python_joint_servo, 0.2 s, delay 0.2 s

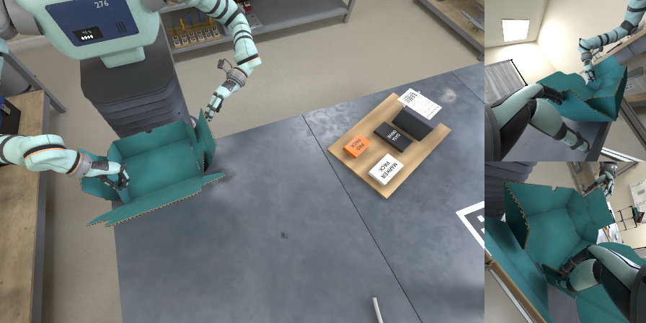R joints 53 41 -43 104 93 -86 -19, 489 -84 828, 27 -11 -96, -10 98 -15, 0, tips 13 33 104, 18 43 105, 4 44 104. L joints -19 39 12 131 111 -53 -29, 346 240 858, 29 -55 -78, -66 48 -58, 78, tips 13 6 104, 17 -84 105, 3 -85 105. Torso joints 204. Base. Camera 868 176 1483, -46 14 -88, 31 95 -2
right.servo_j([0.924, 0.724, -0.747, 1.823, 1.626, -1.500, -0.330])
right.gripper.move(0.000)
right.move_thumb(0.013, 0.033, 0.104)
right.move_index(0.018, 0.043, 0.105)
right.move_middle(0.004, 0.044, 0.104)
left.servo_j([-0.324, 0.675, 0.212, 2.282, 1.938, -0.929, -0.504])
left.gripper.move(0.078)
left.move_thumb(0.013, 0.006, 0.104)
left.move_index(0.017, -0.084, 0.105)
left.move_middle(0.003, -0.085, 0.105)
torso.move(0.204)
base.move(0.000, 0.000, 0.000)

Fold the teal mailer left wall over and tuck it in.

right.servo_j([0.924, 0.726, -0.762, 1.845, 1.609, -1.511, -0.289])
right.move_thumb(0.017, 0.065, 0.086)
right.move_index(0.015, 0.021, 0.093)
right.move_middle(0.004, 0.036, 0.100)
left.move_middle(0.003, -0.084, 0.105)
